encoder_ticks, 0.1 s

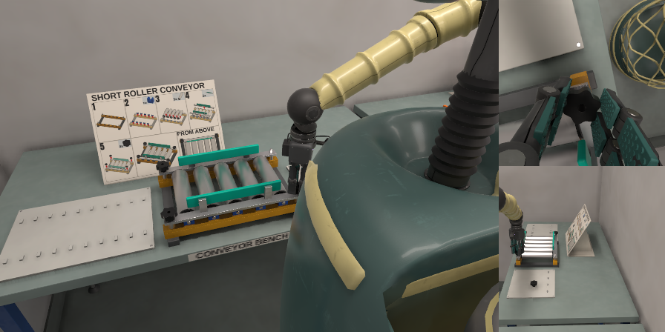R joints 122 35 57 134 -79 -63 33, 499 -63 101, 0 0 -100, -83 55 0, 36. Torso joints 603. Base. Camera -157 282 659, 79 -24 -56, -31 -95 -2
3434,2446,2701,3576,1147,1326,2421,36,603,0,0,2048

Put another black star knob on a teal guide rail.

3451,2436,2684,3576,1155,1343,2714,26,603,0,0,2048
